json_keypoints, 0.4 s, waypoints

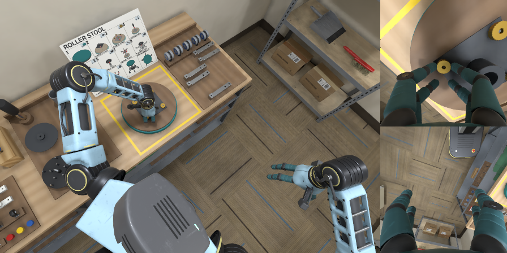R 377 -304 1188, 0 0 -100, 0 100 0, 112, tips 19 -66 131, 19 66 131, -19 66 131, -19 -66 131. L 431 311 849, 0 0 -100, 82 58 0, 23, tips 19 20 131, 19 -20 131, -19 -17 131, -19 17 131. Base. Camera 118 -10 1861, 34 11 -93, 51 -86 9
{"right": {"points": [377.0, -303.8, 1307.8, 376.8, -369.5, 1187.7, 376.8, -237.8, 1187.8], "thumb": [18.6, -65.8, 131.2], "index": [18.6, 65.7, 131.2], "middle": [-18.6, 65.7, 131.2], "ring": [-18.6, -65.7, 131.2]}, "left": {"points": [430.5, 311.0, 969.2, 448.4, 323.8, 849.3, 412.9, 298.9, 849.2], "thumb": [18.7, 19.9, 131.1], "index": [18.6, -19.6, 131.3], "middle": [-18.6, -16.5, 130.8], "ring": [-18.6, 16.9, 130.7]}, "base": [0.0, 0.0, 0.000]}

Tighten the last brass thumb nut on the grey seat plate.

{"right": {"points": [377.0, -303.8, 1307.8, 376.7, -369.5, 1187.7, 376.7, -237.8, 1187.9]}, "left": {"points": [431.2, 311.0, 969.2, 441.4, 318.4, 849.2, 420.7, 304.4, 849.2], "thumb": [18.7, 9.0, 127.7], "index": [18.6, -3.4, 125.8], "middle": [-18.6, -3.2, 126.1], "ring": [-18.6, 4.9, 125.7]}}
